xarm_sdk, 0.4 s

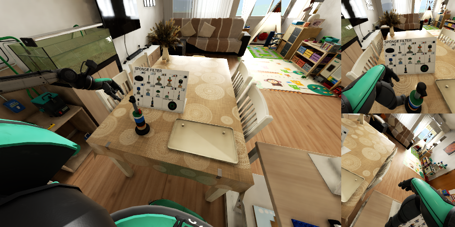R 444 -352 476, 0 0 -100, 100 0 0, 96, tips 15 -12 123, 21 106 124, 4 106 125, -13 107 122, -28 104 102. L 439 464 268, 18 -49 -85, -91 -41 4, 25, tips 15 -19 124, 15 -74 126, 6 -44 74, -10 -40 66, -21 -39 60. Base. Head 23 42. Camera 102 33 612, 64 29 -71, 39 -92 -2
right.set_servo_cartesian([444.1, -351.9, 475.7, 179.9, 0.1, 90.1])
right.set_gripper_position(850)
right.move_thumb(14.9, -12.0, 123.1)
right.move_index(21.1, 105.6, 124.2)
right.move_middle(4.0, 106.2, 125.3)
right.move_ring(-12.5, 106.7, 121.6)
right.move_little(-28.2, 104.4, 102.2)
left.set_servo_cartesian([439.1, 463.7, 268.3, 177.4, -31.2, -64.3])
left.set_gripper_position(218)
left.move_thumb(14.8, -19.3, 124.4)
left.move_index(14.8, -74.4, 125.6)
left.move_middle(6.4, -43.6, 73.9)
left.move_ring(-9.9, -40.3, 66.1)
left.move_little(-21.3, -39.3, 59.7)
base.move(0.0, 0.0, 0.0)
head.move(23.0, 42.0)

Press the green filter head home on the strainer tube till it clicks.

right.set_servo_cartesian([444.2, -351.9, 475.6, 179.9, 0.1, 90.1])
left.set_servo_cartesian([440.2, 461.8, 240.7, 180.1, -37.0, -80.6])
left.set_gripper_position(172)
left.move_thumb(14.9, -23.3, 123.8)
left.move_index(14.8, -69.9, 125.1)
left.move_middle(6.3, -43.6, 74.1)
left.move_ring(-10.0, -40.3, 66.2)
left.move_little(-21.0, -39.4, 59.8)
head.move(22.9, 42.0)
